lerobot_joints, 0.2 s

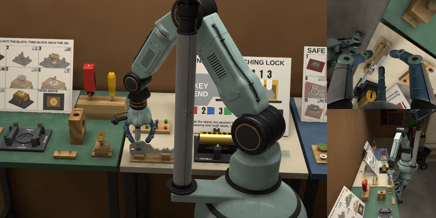R joints -55 33 114 -7 30 60, 256 371 76, 0 -1 -100, 100 2 0, 46, tips 0 -31 147, 27 15 146, -27 16 146. Torso joints 318. Base. Camera -1268 193 1163, 85 5 -53, 7 -100 1
{"j1.pos": -54.8, "j2.pos": 33.4, "j3.pos": 114.2, "j4.pos": -7.4, "j5.pos": 30.4, "j6.pos": 60.1, "grip.pos": 33, "thumb_x.pos": 0.0, "thumb_y.pos": -31.2, "thumb_z.pos": 146.6, "index_x.pos": 26.9, "index_y.pos": 15.5, "index_z.pos": 146.4, "middle_x.pos": -27.0, "middle_y.pos": 15.8, "middle_z.pos": 146.4, "t1.pos": 318.5, "forward.pos": 0.0, "left.pos": 0.0, "turn_left.pos": 0.0}

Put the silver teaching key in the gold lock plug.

{"j1.pos": -54.5, "j2.pos": 35.6, "j3.pos": 114.5, "j4.pos": -7.9, "j5.pos": 27.6, "j6.pos": 60.5, "grip.pos": 33, "thumb_x.pos": 0.0, "thumb_y.pos": -31.0, "thumb_z.pos": 147.0, "index_x.pos": 27.3, "index_y.pos": 15.5, "index_z.pos": 146.2, "middle_x.pos": -26.5, "middle_y.pos": 15.8, "middle_z.pos": 146.2, "t1.pos": 318.5, "forward.pos": 0.0, "left.pos": 0.0, "turn_left.pos": 0.0}
